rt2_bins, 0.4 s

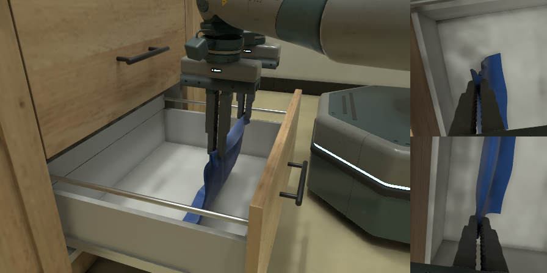R 441 251 289, 3 0 -100, 100 0 3, 7. L 444 450 290, 3 0 -100, 100 0 3, 7. Camera 279 958 558, 32 -85 -42, -94 -35 0

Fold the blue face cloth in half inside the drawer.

0 115 127 144 128 131 128 242 115 128 144 127 132 128 242
